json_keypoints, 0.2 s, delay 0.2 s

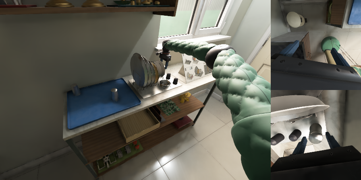R 1046 -488 98, 0 1 -100, 97 26 0, 64. L 444 529 309, 0 0 -100, 0 -100 0, 110. Base. Camera 147 -16 570, 77 -17 -62, -21 -98 0
{"right": {"points": [1045.6, -488.6, 217.8, 1005.0, -498.8, 97.7, 1086.6, -477.2, 97.9]}, "left": {"points": [444.3, 528.8, 429.4, 444.1, 463.8, 309.4, 444.0, 593.8, 309.4]}, "base": [0.0, 0.0, 0.000]}

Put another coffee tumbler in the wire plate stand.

{"right": {"points": [1001.1, -482.8, 278.9, 962.4, -492.5, 158.1, 1044.2, -472.2, 159.7]}, "left": {"points": [443.5, 528.7, 429.7, 443.3, 463.9, 309.6, 443.2, 593.9, 309.7]}, "base": [0.0, -0.1, -0.001]}
